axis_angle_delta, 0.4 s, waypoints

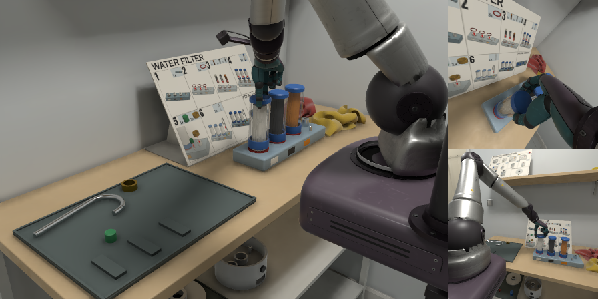R 483 -210 180, 0 0 -100, 52 -86 0, 51, tips 15 13 124, 24 80 126, 6 79 126, -10 43 56, -22 42 51. Base. Camera -124 648 484, 60 -70 -39, -76 -65 0

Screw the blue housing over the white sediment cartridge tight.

position: 0.1 0.1 0.0; rotation: 0.01 0.01 1.00 22.6; gripper: 7.3; thumb: 0.0 -1.0 0.0; index: 0.0 0.9 0.0; middle: 0.0 1.0 0.0; ring: 0.0 -0.2 0.4; little: 0.0 -0.2 0.4
base: 0.0 0.0 0.0
